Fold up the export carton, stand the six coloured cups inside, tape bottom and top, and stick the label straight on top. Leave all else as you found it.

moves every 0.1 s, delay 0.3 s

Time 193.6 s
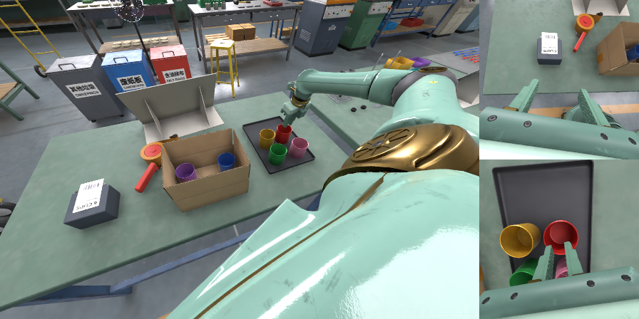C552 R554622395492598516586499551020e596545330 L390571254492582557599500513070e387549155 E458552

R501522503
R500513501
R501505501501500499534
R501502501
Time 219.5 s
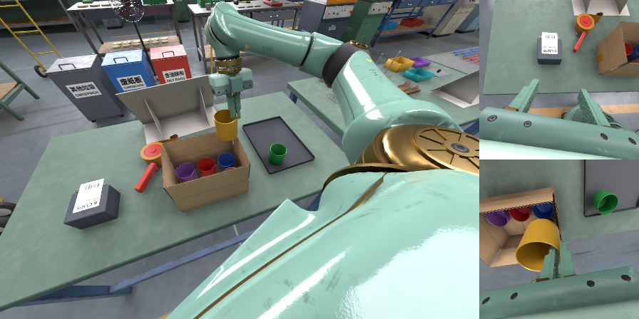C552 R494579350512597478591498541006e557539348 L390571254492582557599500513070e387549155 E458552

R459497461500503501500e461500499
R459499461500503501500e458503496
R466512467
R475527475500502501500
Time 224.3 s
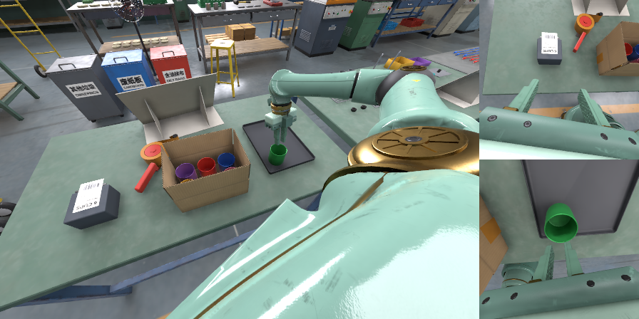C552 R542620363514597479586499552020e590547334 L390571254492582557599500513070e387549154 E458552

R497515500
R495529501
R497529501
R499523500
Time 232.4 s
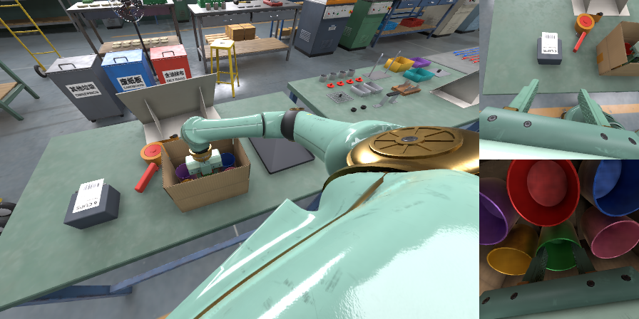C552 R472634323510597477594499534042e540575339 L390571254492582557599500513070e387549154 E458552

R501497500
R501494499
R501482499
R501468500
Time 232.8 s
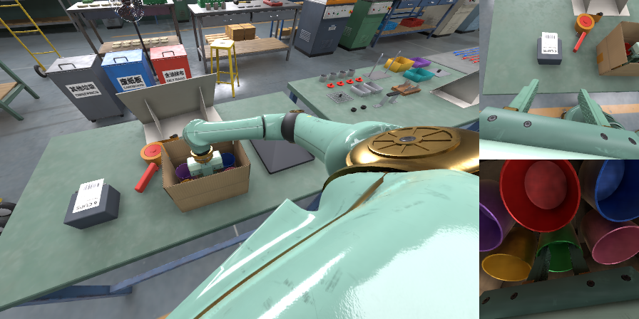C552 R472635323510597477594499534032e540576339 L390571254492582557599500513070e387549154 E458552

R501456501
R501449501
R501447500
R501447499e497469509
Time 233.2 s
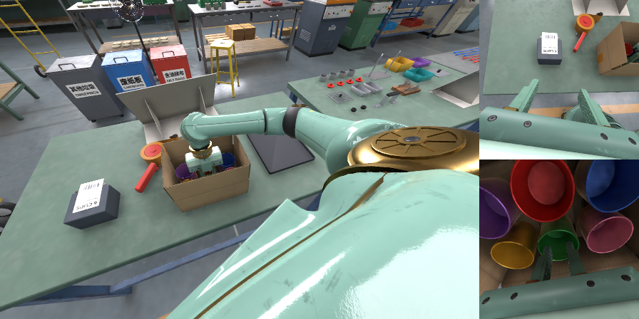C552 R473625323509597477594499534025e541568342 L390571254492582557599500513070e387549154 E458552

R500446499e495468508
R499450499e494468506
R499469499
hold
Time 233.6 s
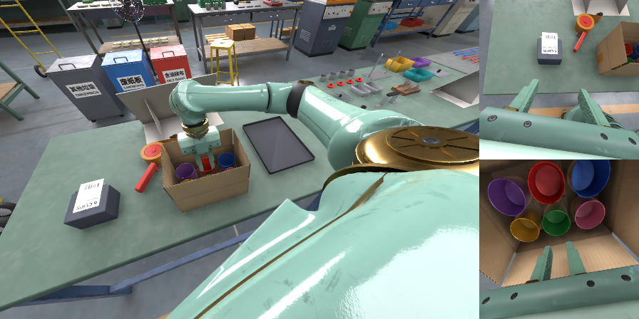C552 R473601323509597477594499534025e540554347 L390571254492582557599500513070e387549155 E458552

R500499500
hold
R504498501501500500540
R521489507503500501540
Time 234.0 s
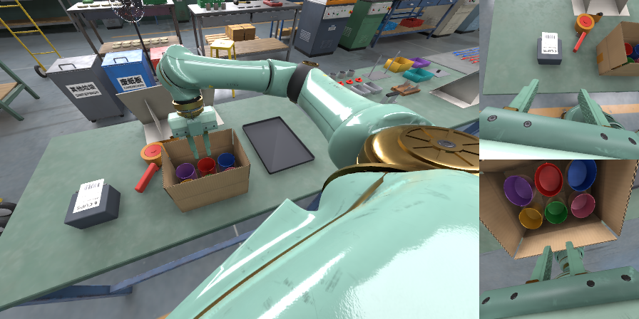C552 R472591323509597477594499534025e539549348 L389571254492582557599500513070e387549155 E458552

R539480514505500502540
R546477517506499502535
R547478518506499502500
R548483518506500502500e551491490
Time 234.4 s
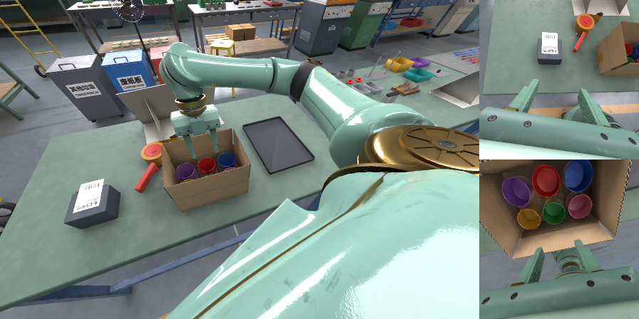C552 R479587325508598480594499534078e549545349 L390571254492582557599500513070e387549155 E458552

R549488518506500502500
R551493519507499501500
R551497519507499501500
R552501519506500502500
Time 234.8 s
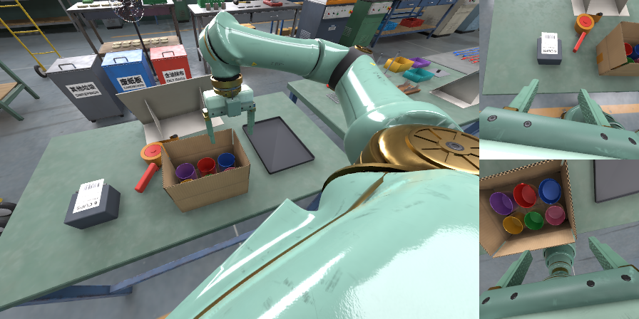C552 R499580334504599489594500534100e571541344 L389571254492582557599500513070e387549154 E458552

R552505519506500502500
R551513519507500502500
R546521518508500502500
R540529516508499502500e533492461
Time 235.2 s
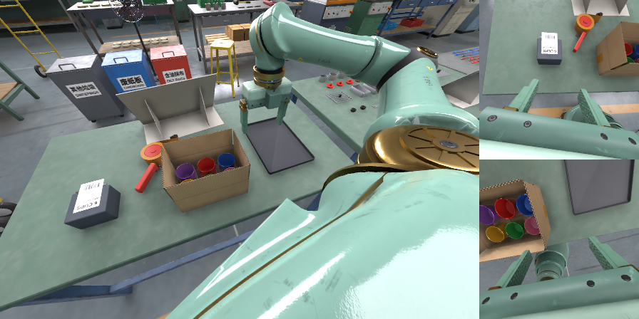C552 R522579342500600499594500535100e595537331 L389572254492582557599500513070e387549154 E458552

R534536514508499502500e524497467
R529541512507500502500e517497474
R525544509507500502500e511499481
R524547509507500502500e508501486
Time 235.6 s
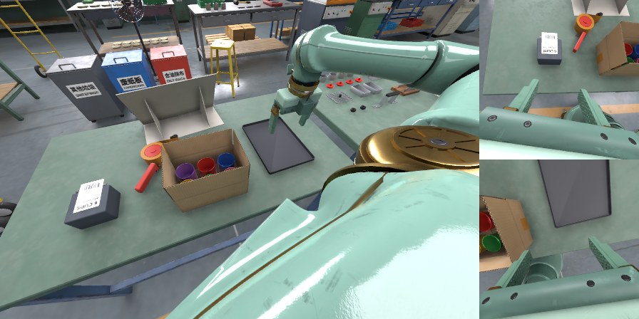C552 R539588349497600509594499535100e608533318 L389571254492582557599500513070e387549155 E458552

R522547509507499503500e506501490
R521548508507499503500e503503495
R520545507506500502500e501506499
R512527504504500501500e500503501
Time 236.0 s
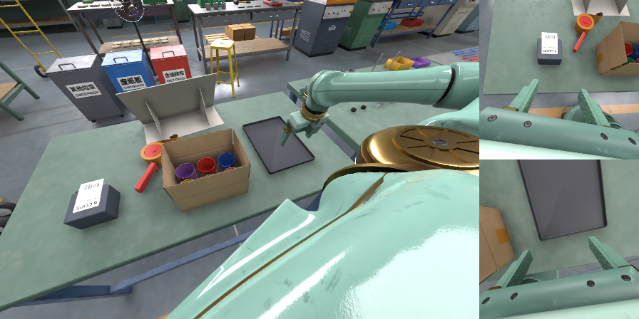C552 R552610355494598520593499536100e614533308 L390571254492582557599500513070e387549155 E458552

R503508501e500502500
Re500501500
hold
hold
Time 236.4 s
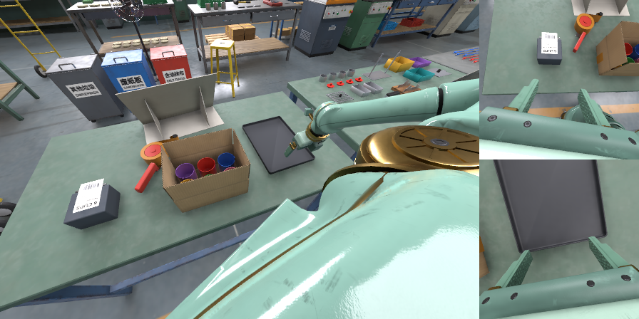C552 R559625357491596527593498537100e614534307 L390571254492582557599500513070e387549154 E458552

hold
R500500501
hold
hold
R500500500
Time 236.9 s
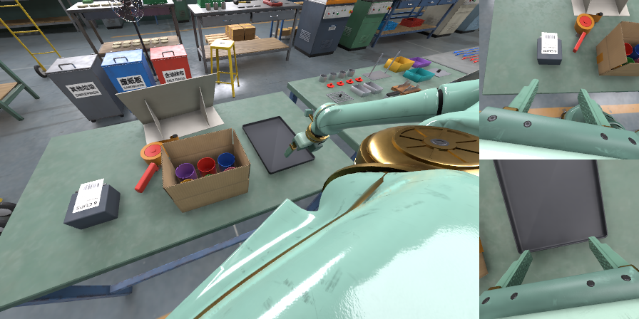C552 R559625357491596527593498536100e614534307 L390571254492582557599500513070e387549154 E458552

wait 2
R497521508501500501500
R495542515502500501500
R496547512502500501500
R498542505
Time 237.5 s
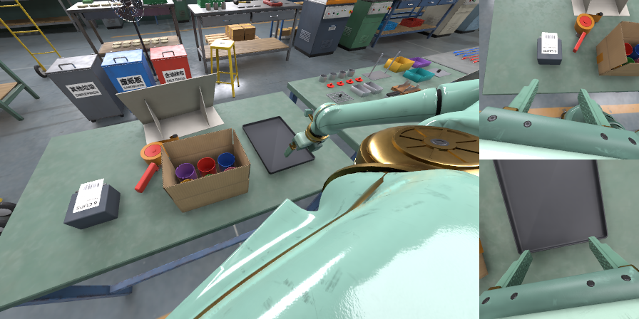C552 R559626357491596527593498536100e614534308 L390571254492582557599500513070e387549155 E458552

R500529501
R501516499
R502508499
R501505501
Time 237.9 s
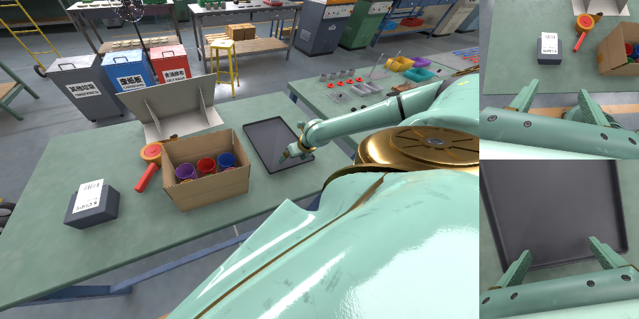C552 R557645362490595529593499536100e606540320 L390571254492582557599500513070e387549154 E458552

R500505507500500500500
R497505514502500501500
R495505522503500501500
R493505527503499501500
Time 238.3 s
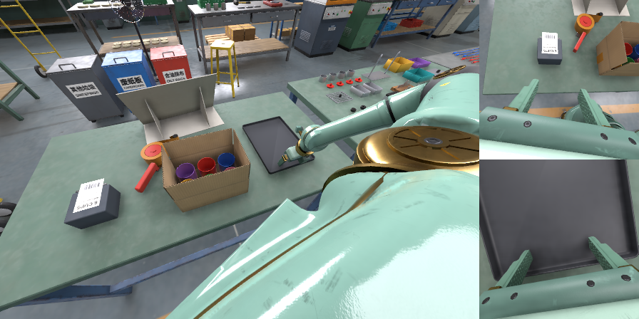C552 R557648363490595530593499536100e604541323 L390571254492582557599500513070e387549155 E458552

R491504532504499502500
R490503534505500502500
R489503537506500502500
R488503540506499502500
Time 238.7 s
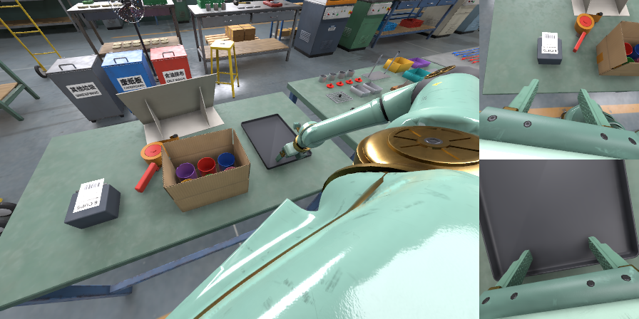C552 R555648370488594533593499537100e601542326 L390571254492582557599500513070e387549155 E458552

R488503540506499502500
R489502542506499502500e477507517
R490503541506499502500
R490504541506499502500
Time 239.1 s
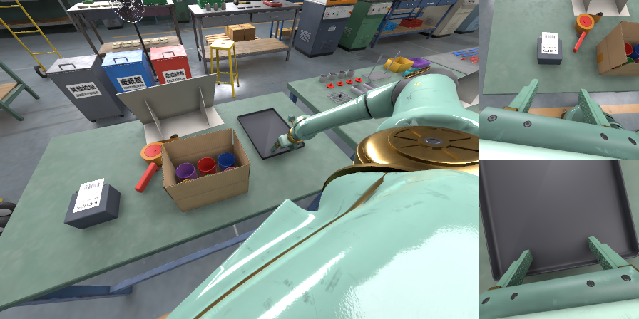C552 R550648388485590541593499537100e593546333 L390571254492582557599500513070e387549155 E458552

R491504537505500502500
R492504535505500502500
R492504533505499502500e478512509
R492504527504499501500e481514506
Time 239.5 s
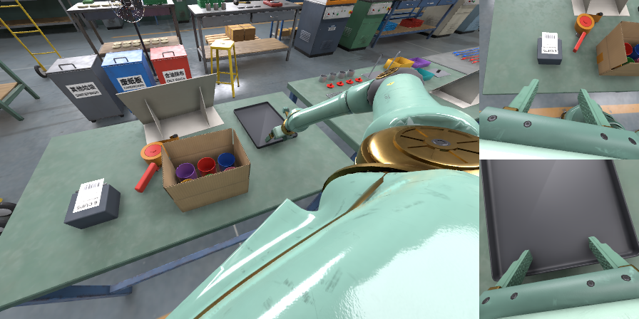C552 R545648403481586547592499539100e585548338 L390571254492582557599500513070e387549155 E458552

R493503522503500501500e484514505
R494502518502500501500
R496495511
R498484504501500500500
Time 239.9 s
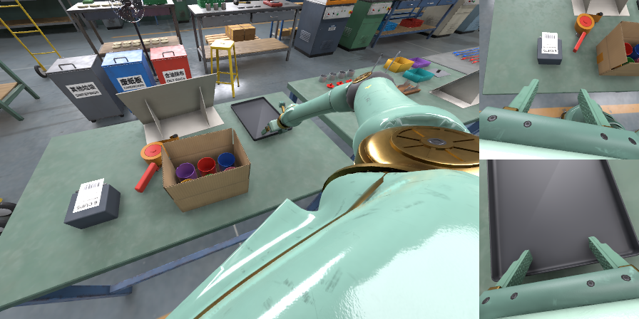C552 R541648416478582553592499539100e577552341 L390571254492582557599500513070e387549155 E458552

R501466498
R502454495500500500500
R502449494499500500500
R502451494
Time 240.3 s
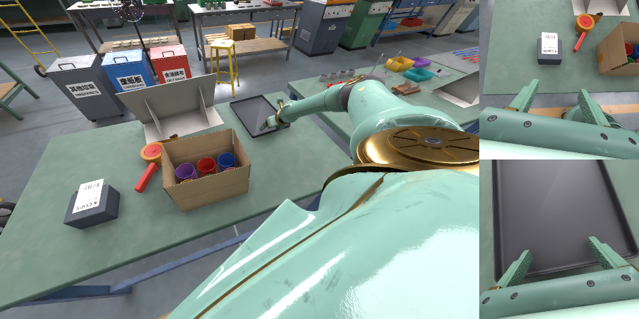C552 R540643420478581554592499539100e578550340 L390571254492582557599500513070e387549154 E458552

R501469496499500500500
R500490498
R500499500
hold
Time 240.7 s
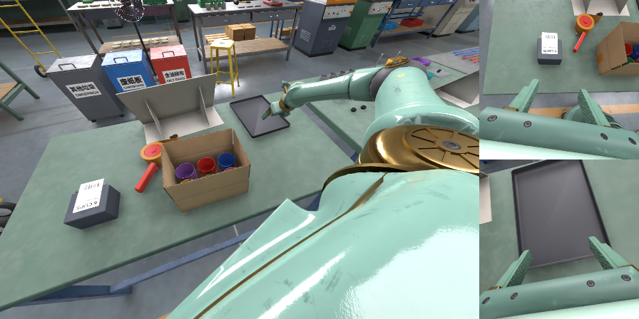C552 R541623418478581554592499539100e588543336 L390571254492582557599500513070e387549154 E458552

B499499499
B495495489
B488489472
B481482456
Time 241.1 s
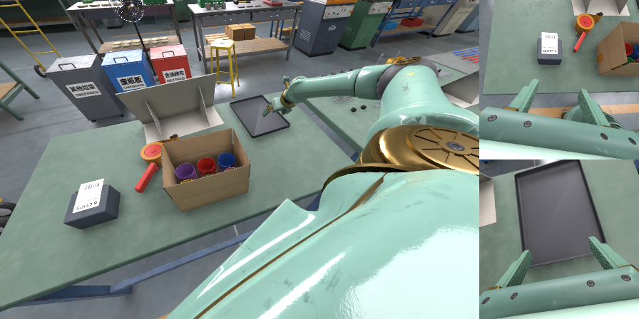C552 R541621418478582554592499539100e589543336 L390571254492582557599500513070e387549155 E458552

B476479448
B475478447
B480482455
B487488471
